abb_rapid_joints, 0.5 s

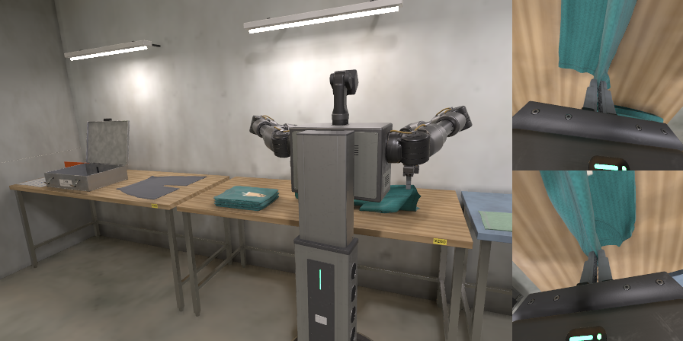R joints 103 22 -114 92 -69 6 -113, 576 -184 141, 9 0 -100, 99 6 9, 5. L joints 105 52 -117 97 -71 4 -132, 540 417 140, 10 0 -100, -99 -6 -10, 5. Torso joints 743. Base. Camera -1199 -413 646, 82 53 -23, 54 -84 -6
T_ROB_R: MoveAbsJ [102.5,21.7,-113.6,92.3,-68.6,6.2,-113.0], vmax, fine, tool0;
T_ROB_R: g_MoveTo 4.6;
T_ROB_L: MoveAbsJ [105.2,51.7,-116.5,96.7,-70.6,3.7,-132.4], vmax, fine, tool0;
T_ROB_L: g_MoveTo 4.6;
Set_torso [743.0];
Set_base [0.0,0.0,0.0];

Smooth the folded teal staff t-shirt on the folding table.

T_ROB_R: MoveAbsJ [107.0,17.6,-114.2,79.8,-70.3,12.6,-120.8], vmax, fine, tool0;
T_ROB_R: g_MoveTo 6.1;
T_ROB_L: MoveAbsJ [110.8,45.6,-118.9,85.2,-71.6,10.3,-137.8], vmax, fine, tool0;
T_ROB_L: g_MoveTo 6.1;
Set_torso [743.8];
